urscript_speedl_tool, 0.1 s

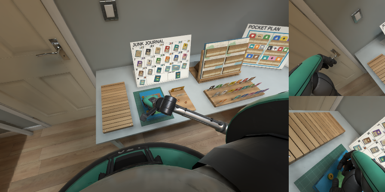R 27 544 272, 1 100 0, -53 0 85, 12, tips 17 28 106, 17 66 108, 6 43 74, -9 40 66, -21 39 60. L -363 72 242, 0 100 0, 25 0 -97, 96, tips 15 12 123, 21 -106 124, 4 -106 125, -13 -107 122, -28 -104 102. Base. Head -14 54. Camera 579, 1 83 56, 100 -1 0

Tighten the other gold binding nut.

speedl(in_tool([-0.001, -0.001, 0.031, 0.00, 0.01, -0.03]), a=5) # right
rq_move(223) # right
set_thumb([0.000, 0.000, 0.000]) # right
set_index([0.000, 0.000, 0.000]) # right
set_middle([0.000, 0.000, 0.000]) # right
set_ring([0.000, 0.000, 0.000]) # right
set_little([0.000, 0.000, 0.000]) # right
speedl(in_tool([0.000, 0.000, 0.000, 0.00, 0.00, 0.00]), a=5) # left
rq_move(0) # left
set_thumb([0.000, 0.000, 0.000]) # left
set_index([0.000, 0.000, 0.000]) # left
set_middle([0.000, 0.000, 0.000]) # left
set_ring([0.000, 0.000, 0.000]) # left
set_little([0.000, 0.000, 0.000]) # left
set_base([0.000, 0.000, 0.00])
set_head([0.00, 0.00])
